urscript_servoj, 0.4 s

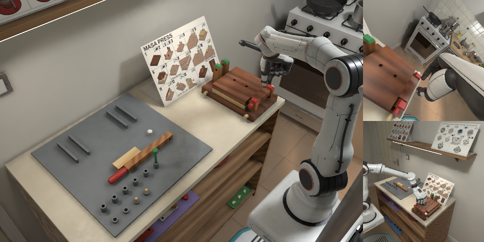R joints 27 4 109 -54 62 57, 493 -326 166, -4 4 -100, 13 -99 -5, 14, tips 21 42 177, 22 91 178, 9 62 105, -14 57 94, -30 55 84. Torso joints 480. Base. Camera -72 761 1070, 51 -50 -71, -70 -72 1
servoj([0.4737, 0.0675, 1.9107, -0.9347, 1.0867, 0.9936])
rq_move(229)
set_thumb([0.021, 0.042, 0.177])
set_index([0.022, 0.091, 0.178])
set_middle([0.009, 0.062, 0.105])
set_ring([-0.014, 0.057, 0.094])
set_little([-0.030, 0.055, 0.084])
set_torso([0.480])
set_base([0.000, 0.000, 0.0000])

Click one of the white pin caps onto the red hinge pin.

servoj([0.4094, 0.1003, 1.9175, -1.0510, 1.1806, 1.1760])
rq_move(228)
set_ring([-0.015, 0.057, 0.094])
set_little([-0.030, 0.056, 0.084])
